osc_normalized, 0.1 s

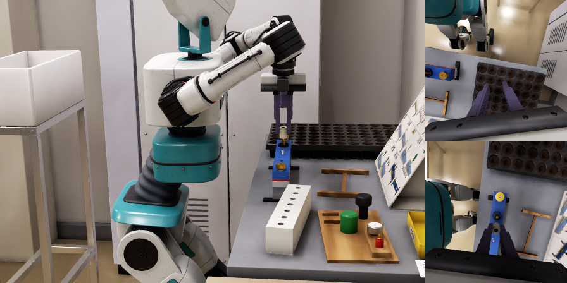R 323 13 148, 0 0 -100, 100 -8 0, 20. L 329 293 172, 0 0 -100, -24 97 0, 38. Base. Camera 252 -1898 615, -7 96 -25, 100 7 -3

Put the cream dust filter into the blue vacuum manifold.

[0.000, 0.000, 0.000, 0.000, 0.000, 0.000, 1.00, 0.000, 0.000, 0.000, 0.000, 0.000, 0.000, 0.41, 0.000, 0.000, 0.000]
